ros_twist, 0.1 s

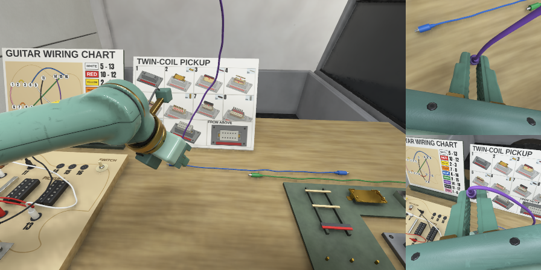R 515 -50 480, 88 15 -46, 18 -98 1, 10. L 538 -55 119, 37 -44 -82, -76 -64 1, 10. Base. Head -14 34. Camera 193 -22 418, 80 -20 -56, -24 -97 0

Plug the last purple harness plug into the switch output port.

right_twist: {linear: {x: -0.013, y: -0.074, z: -0.106}, angular: {x: -0.07, y: 0.21, z: 0.08}}
right_gripper: {position: 0.000}
left_twist: {linear: {x: 0.111, y: 0.046, z: 0.091}, angular: {x: 0.00, y: 0.03, z: 0.53}}
left_gripper: {position: 0.000}
cmd_vel: {linear: {x: 0.000, y: 0.000}, angular: {z: 0.00}}
head: {pan: 0.00, tilt: 0.00}
